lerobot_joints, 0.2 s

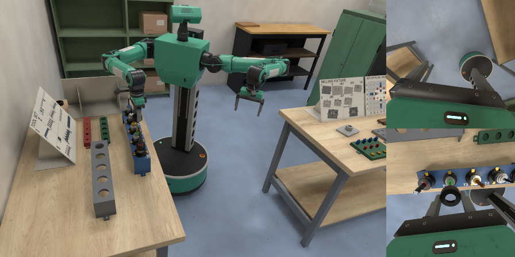R joints 93 4 -82 60 -92 98 -80, 693 42 258, 0 0 -100, -69 -73 0, 49. L joints 8 99 4 108 102 -98 19, 437 549 305, 0 0 -100, 0 -100 0, 110. Torso joints 631. Base. Camera 1658 649 960, -79 -25 -56, -36 93 9
{"right_j1.pos": 92.9, "right_j2.pos": 3.8, "right_j3.pos": -81.9, "right_j4.pos": 60.3, "right_j5.pos": -91.6, "right_j6.pos": 98.2, "right_j7.pos": -79.9, "right_grip.pos": 44, "left_j1.pos": 8.4, "left_j2.pos": 99.1, "left_j3.pos": 3.6, "left_j4.pos": 108.3, "left_j5.pos": 102.3, "left_j6.pos": -98.4, "left_j7.pos": 18.8, "left_grip.pos": 100, "t1.pos": 631.3, "forward.pos": 0.0, "left.pos": 0.0, "turn_left.pos": 0.0}

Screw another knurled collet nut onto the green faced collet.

{"right_j1.pos": 92.5, "right_j2.pos": 3.8, "right_j3.pos": -82.1, "right_j4.pos": 60.6, "right_j5.pos": -91.9, "right_j6.pos": 97.8, "right_j7.pos": -79.7, "right_grip.pos": 35, "left_j1.pos": 8.7, "left_j2.pos": 98.9, "left_j3.pos": 3.4, "left_j4.pos": 108.2, "left_j5.pos": 102.2, "left_j6.pos": -98.6, "left_j7.pos": 18.7, "left_grip.pos": 100, "t1.pos": 631.4, "forward.pos": -0.1, "left.pos": -0.1, "turn_left.pos": 0.0}
